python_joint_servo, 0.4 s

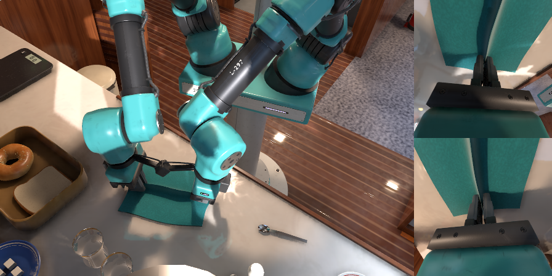R joints -13 44 94 -12 47 -77, 656 -125 18, -4 18 -98, 99 16 -1, 7. L joints -22 45 99 -15 39 -47, 634 29 19, 3 -19 -98, -99 -17 0, 5. Camera 1033 180 714, -62 -21 -76, -34 94 1
right.servo_j([-0.231, 0.768, 1.638, -0.216, 0.822, -1.344])
right.gripper.move(0.007)
left.servo_j([-0.380, 0.785, 1.720, -0.259, 0.684, -0.820])
left.gripper.move(0.005)

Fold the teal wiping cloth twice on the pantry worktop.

right.servo_j([-0.231, 0.766, 1.640, -0.214, 0.824, -1.345])
left.servo_j([-0.379, 0.783, 1.722, -0.260, 0.685, -0.819])
left.gripper.move(0.003)
